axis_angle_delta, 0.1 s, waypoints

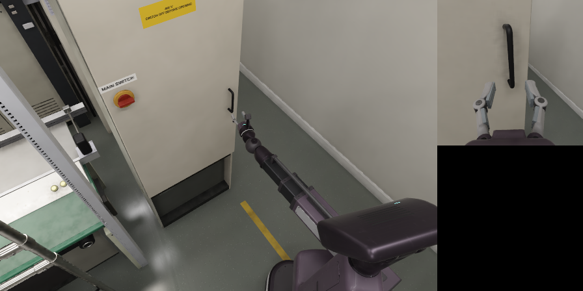R 670 554 1070, 86 50 0, 50 -86 0, 42. Camera -275 446 2124, 57 13 -81, 20 -98 -1

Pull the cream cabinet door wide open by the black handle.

position: 0.7 0.4 0.0; rotation: -0.80 -0.41 0.44 0.6; gripper: 3.6
